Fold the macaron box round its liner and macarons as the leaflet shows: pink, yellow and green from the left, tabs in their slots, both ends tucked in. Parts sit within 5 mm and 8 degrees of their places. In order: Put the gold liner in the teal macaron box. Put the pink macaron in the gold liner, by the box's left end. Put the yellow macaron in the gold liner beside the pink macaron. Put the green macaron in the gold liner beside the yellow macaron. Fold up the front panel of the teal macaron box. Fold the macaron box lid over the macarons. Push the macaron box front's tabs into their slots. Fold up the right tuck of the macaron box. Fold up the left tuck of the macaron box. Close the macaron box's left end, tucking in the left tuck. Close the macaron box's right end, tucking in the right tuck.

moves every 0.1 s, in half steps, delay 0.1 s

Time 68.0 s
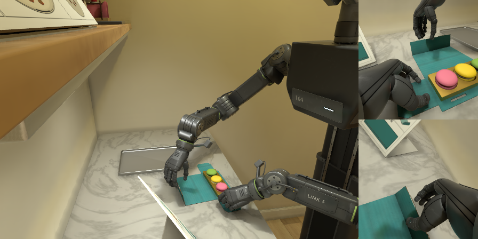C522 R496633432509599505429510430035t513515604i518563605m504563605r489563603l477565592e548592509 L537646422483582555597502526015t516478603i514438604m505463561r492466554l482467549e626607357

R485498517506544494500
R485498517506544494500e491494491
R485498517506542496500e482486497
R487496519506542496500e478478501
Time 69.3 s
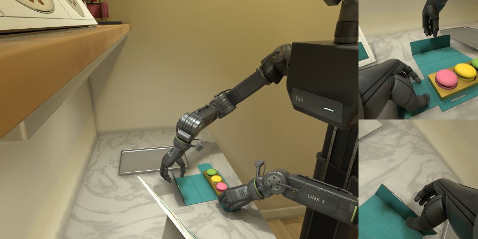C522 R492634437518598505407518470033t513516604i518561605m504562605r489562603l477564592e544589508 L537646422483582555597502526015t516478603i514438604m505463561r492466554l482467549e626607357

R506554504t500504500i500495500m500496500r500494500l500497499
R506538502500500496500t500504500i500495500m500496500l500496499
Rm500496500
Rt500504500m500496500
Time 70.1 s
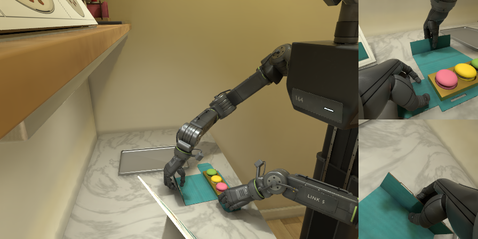C522 R494642438521598506407522470015t513525604i518551606m504552605r489552603l477554591e544589507 L537646422483582555597502526015t516479603i514438604m505463561r492466554l482467549e626607357

Rt500504500i500494500m500495500r500494499l500496500
Rt500504500i500494500m500495500r500494500l500496500
Rt500504500m500495500l500496500
Rt500504500i500498499m500495500l500496500
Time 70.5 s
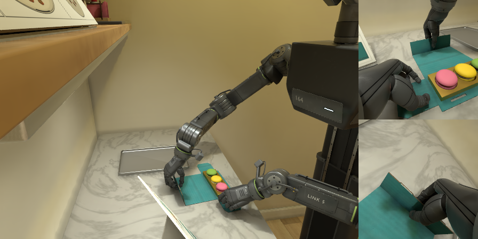C522 R494642438521598506407522470004t513529604i518545606m504547605r489545602l476549591e544589507 L537646422483582555597502526015t516479603i514438604m505463561r492466554l482467549e626607357

R500496502t499504500l500496500
R504480502497500508500t500507498i499493498m500498499r500497500l501494500
R510462505495500516500t503524488i499485493m500495496r500496500l501494500
R520448507492500528500t506538476i498478488m501491494
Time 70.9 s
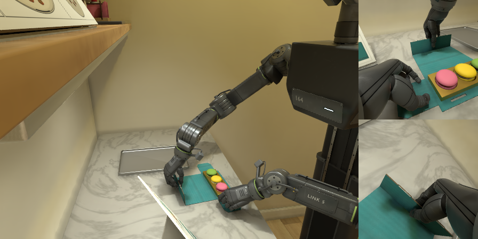C522 R494641438520598506407521470000t513531605i517542606m504543605r489542603l476544591e544589508 L537646422483582555597502526015t516479603i514438604m505463561r492466554l482467549e626607357

R529442510490500535500t507540471i498475485m501490493r502492496l500498500
R541446513485500543500t506539473m500489494r503490495l501499499
R549454513485500545500t506538473l501498499
R553466514483500547500r502492495
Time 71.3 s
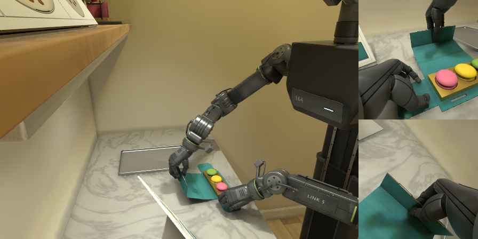C522 R497633439502600501405502469000t514534604i517542605m504542604r490541603l477540592e548589516 L537645422484582556597502526015t516479603i514438604m505463561r492466554l482467549e626607357

R555476514483500545500l499500500
R555486512483500545500
R553492512485500543500t503531482i498480490m499491495r500495497e553514540
R536500508492496526500t501512496i499493498m499497499r500498499l500499500e532504528
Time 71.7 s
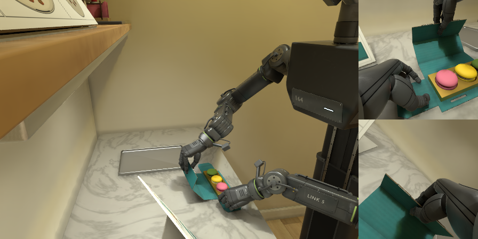C522 R504627441476597492408475470000t514533604i518542605m506542604r491541602l477539591e556592525 L537645422484582556597502526015t516479603i514438604m505463561r492466554l482467549e626607357

R516508505499490508500t500499500i500501500m500501500r500501500l501500500
R498514504505486490500t500499500i500501500l501501500
R488516505511482481500t500499500i500502500m500502500r500502500l500502500
R483518507514478475500t500499500i500502500m500503500r501503500l499503500
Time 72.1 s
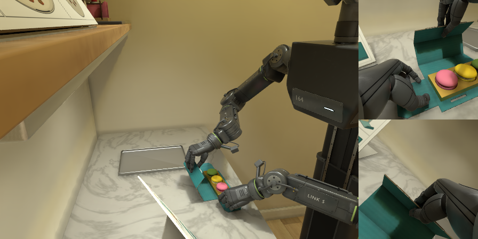C522 R507628442467594489412465467000t514531604i518544606m506543605r491542602l478539591e559591529 L537645422484582556597502526015t516479603i514438604m505463561r492466554l482467549e626607357

R481520509516476471500t499495500i500506499m500506500r501508500l499506500
R479524511516474469500t499488499i500513498m500512499r500512500l499516501
R477528510516474469500t498482499i500520497m498518499r499519500l499519501
R477532510516474469500t499480499i499523496m498517499r499520500l500522501
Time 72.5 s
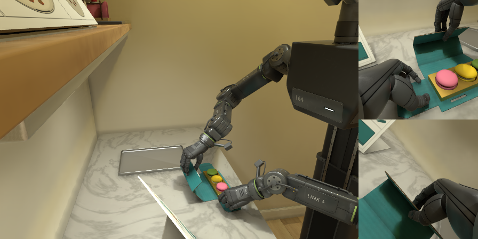C522 R505632443484599494414484452018t514524604i518555605m506553605r491551602l476550592e553585529 L537645422484582556597502526015t516479603i515438604m505463561r492466554l482467549e626607357

R479538509516476471500t499482500i499521497m498518500r499515500l499521500
R479544509516476473500t500483501i500515501m499517501r499516500l500519498
R482544507514478475500i500506503m499514501r499516500l501514496
R486534505509484483500i501503502l501508497
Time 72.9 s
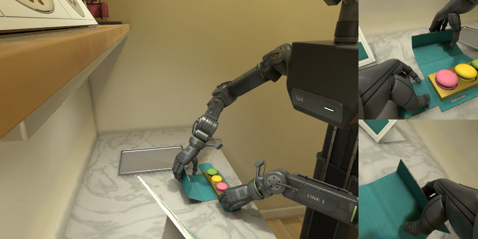C522 R502638445501600503420502440065t513501605i517580604m504576605r490573603l476576591e548582526 L537645422484582556597502526015t516479603i515438604m505463561r492466554l482467549e626607357

hold
Ri500501500
R500500500500500498500
hold
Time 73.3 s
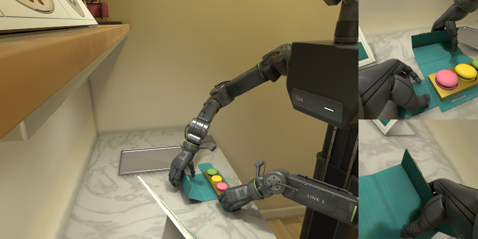C522 R501641445506600506424509436072t513497605i518582605m503581605r490582603l477582589e546582525 L537645422484582556597502526015t516479603i515439604m505463561r492466554l482467549e626607357

R500500500
hold
R506500502
R516498507500502500500
R523490510
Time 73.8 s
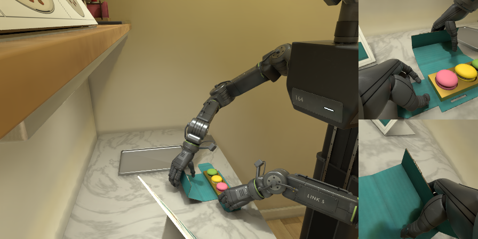C522 R501641445507600505424509436072t513497605i517582605m503581605r490582603l477582589e546582525 L537645422484582556597502526015t516479603i515439604m505463561r492466554l482467549e626607357

R525478510
R526468508
R528462508
R539456511
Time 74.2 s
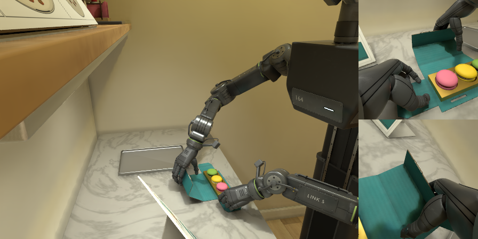C522 R504639447507600505423509436072t513497605i517582605m503581605r490582603l477582589e548581528 L537645422484582556597502526015t516479603i515439604m505463561r492466554l482467549e626607357

R553450514
R567448517498500502500e513474541
R577452519496500504500i501498501
R581462523491496509500
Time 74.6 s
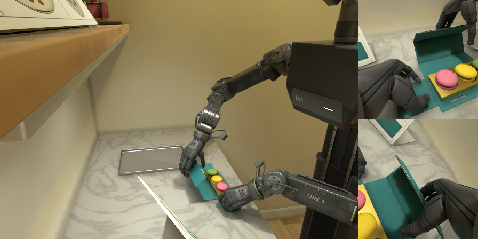C522 R513630449506600505423507437072t513497605i517583605m503581605r490582603l477582589e550577535 L537645422484582556597502526016t516479603i515439604m505463561r492466554l482467549e626607357

R578476527487488517500
R568488527485482521500i501497501
R557500522487478521500
R545506517489478519500
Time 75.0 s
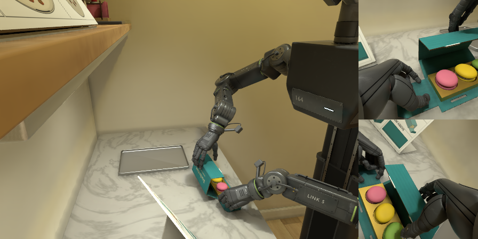C522 R524626452498600499426498433072t513497605i518583605m503581605r490582603l477582589e555574542 L537645422484582556597502526015t516479603i515438604m505463561r492466554l482467549e626607357

R537510517493478520500i500497500
R533512516493478520500i499497500
R529516514493480518500
R525520514491480517500
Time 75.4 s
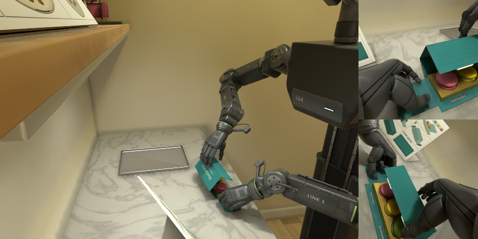C522 R531627455485599492437484424071t513497605i518581605m503581605r490582603l477582589e562570550 L537645422484582556597502526015t516479603i515438604m505463561r492466554l482467549e626607357

R523522514491480517500
R521524513489476519500
R521528515485470519500i500499500
R517530515483466517500
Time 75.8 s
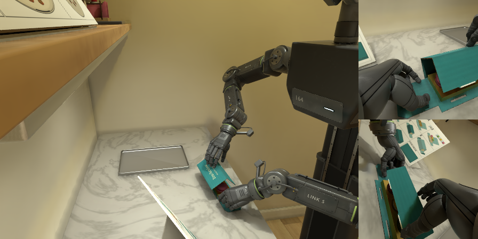C522 R534630457477596485446475419071t513497605i517581605m503581605r490582602l477582589e566568552 L537645422484582556597502526015t516479603i515438604m505463561r492466554l482467549e626607357

R513526513483468513500
R507520509487476507500
hold
hold
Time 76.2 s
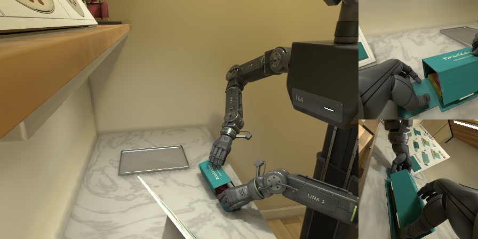C522 R536634459473592471464463414072t513497605i517582605m503581605r490582602l477582589e570567555 L537645422484582555597502526015t516479603i514438604m505463561r492466554l482467549e626607357

R500502500500498500500
hold
hold
hold
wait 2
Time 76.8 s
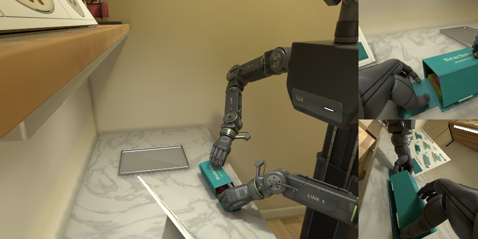C522 R536634459473592471466462414072t513497605i517581605m503581605r490582602l477582589e570567555 L537645422484582555597502526015t516479603i514438604m505463561r492466554l482467549e626607357

R498502498
hold
Ri501499501
hold
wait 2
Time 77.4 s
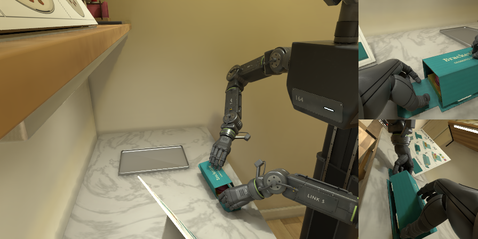C522 R536635458473592471466462414071t513497605i518581606m503581605r490582602l477582589e570568555 L537645422484582555597502526015t516479603i514438604m505463561r492466554l482467549e626607357

R500504500498494500500i500499500
R502508502496490500500
R502512502494486502500i500500499
R504512502494486502500
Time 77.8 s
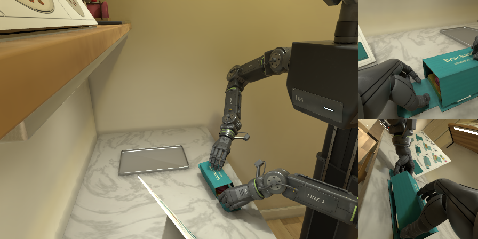C522 R536635459474591468469461413071t513497605i518581606m503581605r490582602l477582589e571568555 L537645422484582555597502526016t516479603i514438604m505463561r492466554l482467549e626607357

R502514502496486502500
R502514502496488502500
R500514502496490502500
R500512500494492502500
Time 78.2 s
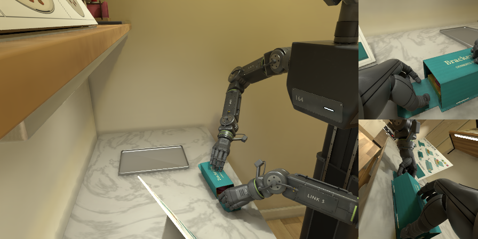C522 R536637459476590464476458412072t513497605i518582605m503581605r490582602l477582589e573569555 L537645422484582555597502526016t516479603i514438604m505463561r492466554l482467549e626607357

R498508500496492502500
R496506500498494500500
R498504500500492500500
R500504502502490500500i501499501
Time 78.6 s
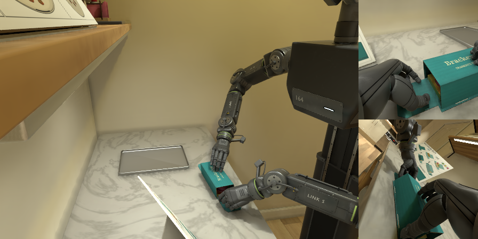C522 R536638459477589460480456413072t513497605i517582605m503582605r490582602l477582589e575572555 L537645422484582555597502526015t516479603i514438604m505463561r492466554l482467549e626607357

R502504502502486500500
R502502502502484500500i501498501
Ri501497501
R502504502
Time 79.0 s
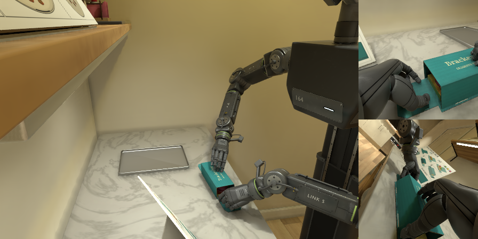C522 R536638459479589459486456411073t513497605i517583605m503582605r490582602l477582589e574571555 L537645422484582555597502526015t516479603i514438604m505463561r492466554l482467549e626607357

hold
Ri501496501m501499501
hold
hold
R502502500502496498500i501495501m501498500
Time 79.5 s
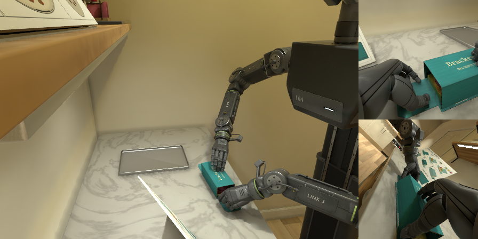C522 R536638459480589458488456411073t513497605i517583605m503583606r490582602l477582589e573571555 L537645422484582555597502526015t516479603i514438604m505463561r492466554l482467549e626607357

R502502500502494498500
Rm501497500
hold
R500504500502498500500
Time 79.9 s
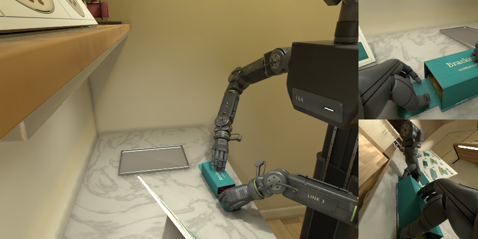C522 R537638459481589458490456411072t513497605i518582605m504582605r490582602l477582589e573570555 L537645422484582555597502526015t516479603i514438604m505463561r492466554l482467549e626607357

Rt500503501i500497501
Rt500510501i500495501m500497500
Rt500516501i500492501m500496500
Rt500520500i500488501m500494500
Ri500489501
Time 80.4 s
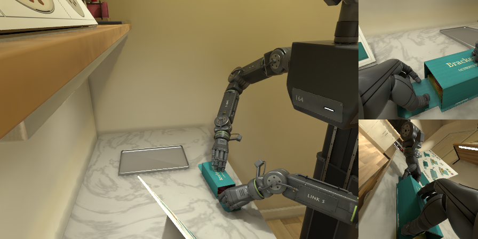C522 R537638459482589458490456411065t514504606i517582606m503581605r490582602l477582589e572570555 L537645422484582555597502526015t516479603i514438604m505463561r492466554l482467549e626607357

Rt499504500i500493501m500497500
R498504502502502500500t498496499i501495500m500498500
R498502502t497492499i501497500m500499500
Rt497491499i501498500
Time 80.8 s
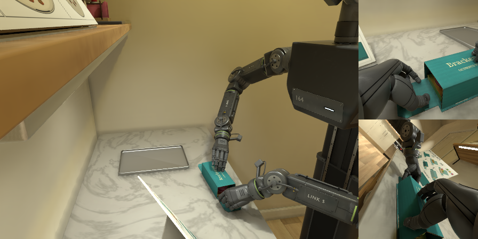C522 R537637459481589458490456411056t515512606i517580605m503580605r490582602l477582589e572570555 L537645422484582555597502526015t516479603i514438604m505463561r492466554l482467549e626607358

Rt498492500m500501500
Rt498494500i500499501
Rt499495500
hold
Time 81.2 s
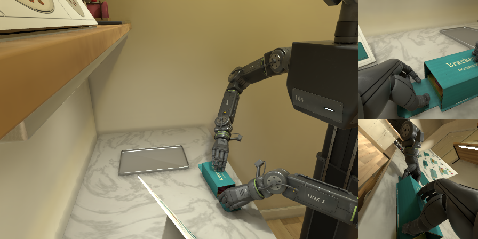C522 R537637459481589458489456411067t513502605i517582605m503581605r490582602l477582589e572570555 L537645422484582555597502526015t516479603i514438604m505463561r492466554l482467549e626607357

Ri500498500
Rt500501500i501497500m500499500
Rt500505500i501495500
R498502500500498500500
R496502500500494500500t500501500i500497501
R496502500500492500500t499498500i500498501
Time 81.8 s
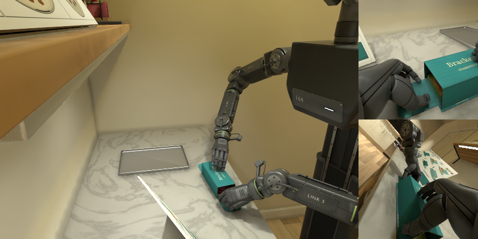C522 R537637459481589458490456411065t513503605i518581605m503581605r490582602l477582589e572570555 L537645422484582555597502526015t516479603i514438604m505463561r492466554l482467549e626607357

R496500500500490500500t499497500
R496500500500490500500i500499500
R494502500502492500500t498497499m500501500
hold
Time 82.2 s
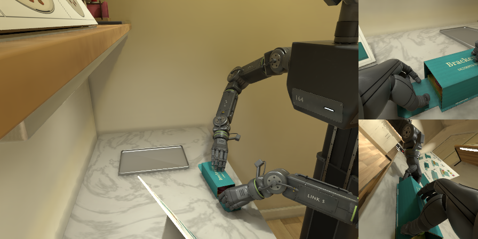C522 R536637459484589457494456411067t515501605i517581605m503580605r490582602l477582589e571569554 L537645422484582555597502526015t516479603i514438604m505463561r492466554l482467549e626607357

hold
R500502500500498500500t498498500
hold
hold
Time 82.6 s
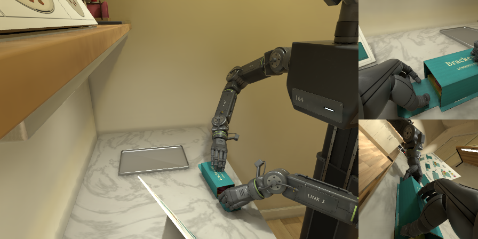C522 R536637459484589457496456410069t514500605i517582605m503581605r490582602l477582589e570569554 L537645422484582555597502526015t516479603i514438604m505463561r492466554l482467549e626607357

hold
R500502500500496500500e504506498
R502502500500494500500
hold
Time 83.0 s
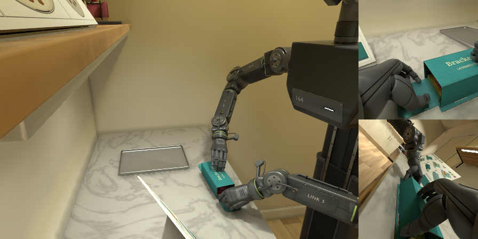C522 R536638459485589457497456410070t514499605i517582605m503581605r490582602l477582589e570569554 L537645422484582555597502526016t516479603i514438604m505463561r492466554l482467549e626607357

hold
hold
hold
R500502500500494500500
R500500500500492500500
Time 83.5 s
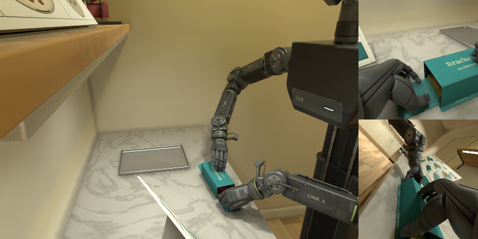C522 R536638459485589457498456410071t514499605i517582605m503581605r490582602l477582589e571570554 L537645422484582555597502526016t516479603i514438604m505463561r492466554l482467549e626607357

R500500500502492500500
R500500500502494500500
hold
R498502500500496500500
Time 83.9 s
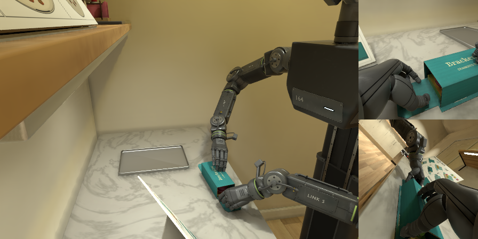C522 R537637459487589456501456410071t514499605i517582605m503581605r490582602l477582589e570569554 L537645422484582555597502526016t516479603i514438604m505463561r492466554l482467549e626607357

R498504500
R498506500
hold
hold
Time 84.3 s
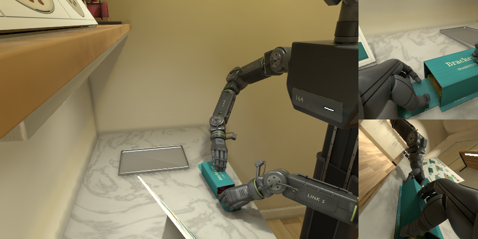C522 R536638460488589456503456410071t514499605i517582605m503582605r490582602l477582589e570570554 L537645422484582555597502526016t516479603i514438604m505463561r492466554l482467549e626607357

Rt499501500
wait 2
R498502498502498500500
R498502498502496500500t498500500
R498502500502494500500
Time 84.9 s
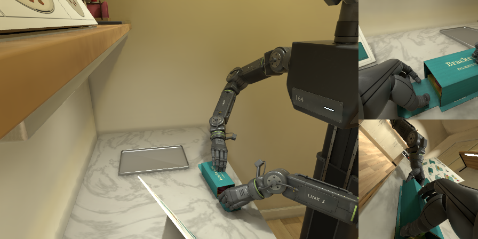C522 R536638460488589456503456410071t515499605i517583605m503582605r490582602l477582589e570570553 L537645422484582555597502526016t516479603i514438604m505463561r492466554l482467549e626607357

R498502500t498500500
R498502500500496500500
hold
Rt498501500
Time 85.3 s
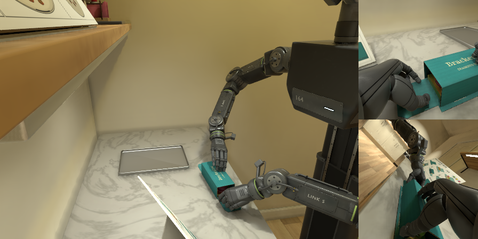C522 R536638460489589456505456410071t515499605i517583605m503582605r490582602l477582589e569570553 L537645422484582555597502526016t516479603i514438604m505463561r492466554l482467549e626607357

R498506498
hold
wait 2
R498502500502496500500t497500500
R498500500502494500500
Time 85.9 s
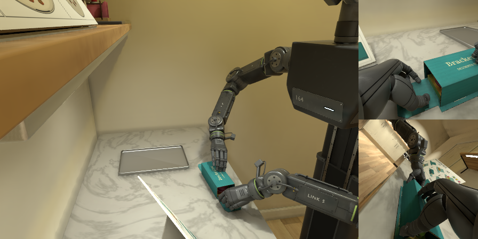C522 R536638460489589455505455411071t515499605i517583605m503582605r490582602l477582589e569570553 L537645422484582555597502526015t516479603i514438604m505463561r492466554l482467549e626607358

R498500500502492500500
hold
Rt497502500i501497501
Rm500498500
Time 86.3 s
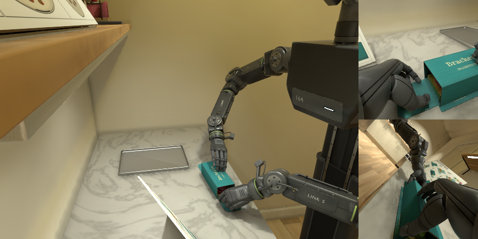C522 R536638460491589455508456411071t515499605i517583605m503582605r490582602l477582589e569570553 L537645422484582555597502526016t516479603i514438604m505463561r492466554l482467549e626607357

R498502500500498500500t498502500
R500504500m500499500
R500506500t498501500
Rt498500500
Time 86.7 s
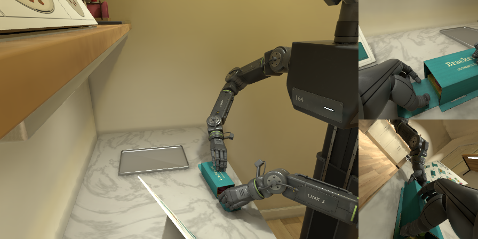C522 R536638460491589455509456411069t515500605i517582605m503581605r490582602l477582589e569570553 L537645422484582555597502526016t516479603i514438604m505463561r492466554l482467549e626607358

hold
Ri501498500
Rt498499499
hold
R500498498t498499500i500499501m500500501
R502490500t498497500i500501500m500502500r500502500l500502499
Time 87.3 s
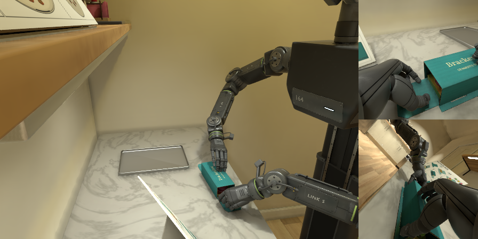C522 R536638460491589455509456411070t515499605i518582605m503581605r490582602l477582589e569570553 L537645422483582555597502526016t516479603i514438604m505463561r492466554l482467549e626607358

R502474500t498495500i500503500m500504500r500504500l500503498
R498454500t498495500m500504500
R494450504502504498500t499494499i500504500m500505500r500504500l500504498
R491460507502512496500t499494498i500504499m500505500r500505500l499505497
